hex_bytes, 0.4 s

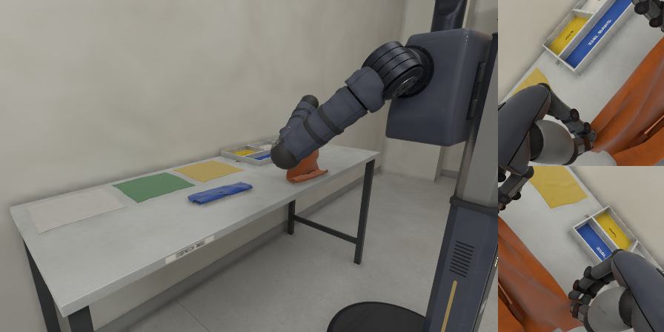R 310 251 1279, 0 100 0, -90 0 43, 0, tips 15 42 123, 23 54 125, 5 53 124, -10 42 56, -22 42 51. L 185 274 1150, 0 100 0, 48 0 -88, 0, tips 15 -40 125, 24 -45 124, 8 -50 126, -10 -42 56, -22 -41 51. Base. Camera 1211, 0 29 96, 100 0 0

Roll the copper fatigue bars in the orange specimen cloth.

8147B7815800800800FFF80080080080080080080080080080080080080080080081283680E800800800FFF800800800800800800800800800800800800800800800800800800
